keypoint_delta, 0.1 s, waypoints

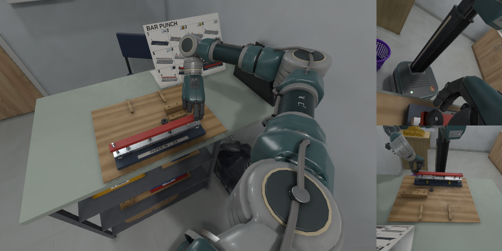R 33 440 444, -1 100 0, 5 0 -100, 40, tips 15 19 124, 24 75 125, 7 74 126, -10 40 66, -21 39 59. Base. Camera 1349, 0 76 65, 100 0 0

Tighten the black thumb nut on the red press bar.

R501500500502500496501501505t500500500i500501501m500500500r500500500l500500500 B500500500
